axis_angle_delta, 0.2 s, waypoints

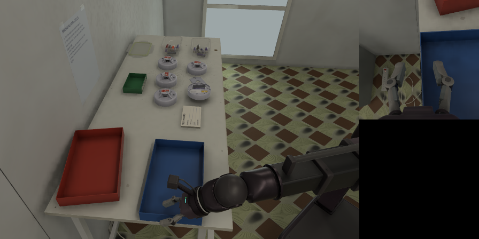R 740 -393 56, 55 -55 -63, -71 -71 0, 42. Camera 938 -102 682, -49 -58 -66, -77 64 0

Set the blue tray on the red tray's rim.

position: -0.4 0.3 -2.5; rotation: 0.70 0.71 0.00 10.2; gripper: 3.0
